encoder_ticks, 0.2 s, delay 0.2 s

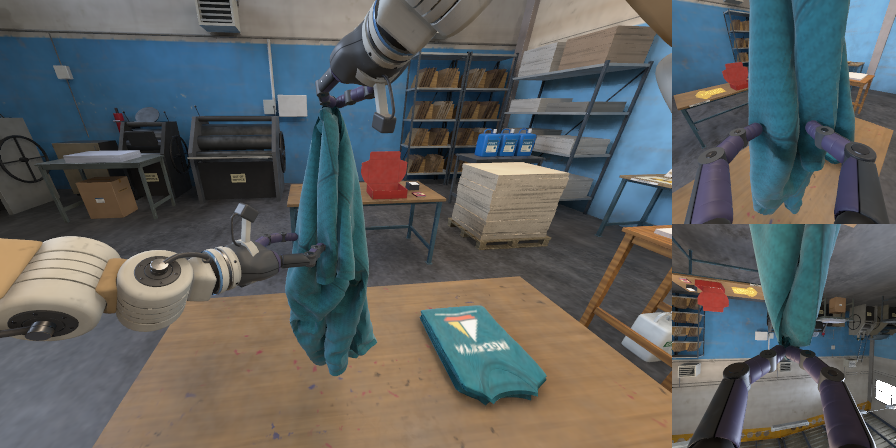R joints 138 15 -78 78 -84 -19 56, 538 -121 820, 93 13 -34, -13 99 0, 0, tips 0 -6 147, 0 8 148. L joints 118 20 -122 108 5 -29 -153, 516 -53 584, 63 -75 -17, -77 -64 0, 51, tips 0 34 146, 0 -33 147. Torso joints 700. Base. Head -13 24. Camera 107 -20 804, 89 -20 -41, -22 -98 0
3615,2221,1163,2935,1088,1837,2683,0,0,-6,147,0,8,148,3390,2278,664,3277,2106,1718,311,51,0,34,146,0,-33,147,700,0,0,2048,1904,2320

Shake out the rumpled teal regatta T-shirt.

3615,2222,1163,2936,1088,1836,2684,0,0,22,130,0,-30,122,3390,2277,664,3277,2106,1718,311,34,0,25,146,0,-25,147,700,0,0,2048,1904,2321
